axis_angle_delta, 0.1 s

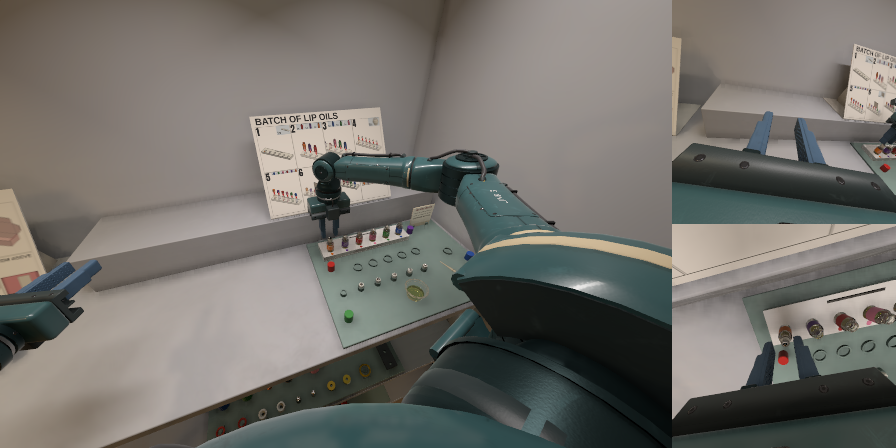R 525 -354 100, 0 0 -100, -31 -95 0, 27. L 562 141 244, 86 -50 -14, -50 -86 0, 32. Base. Head -37 38. Camera 98 -53 536, 63 -48 -61, -61 -79 0

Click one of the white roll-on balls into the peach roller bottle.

right position: -0.2 0.0 -0.9
base: 0.0 0.0 0.0
head: 0.1 0.0
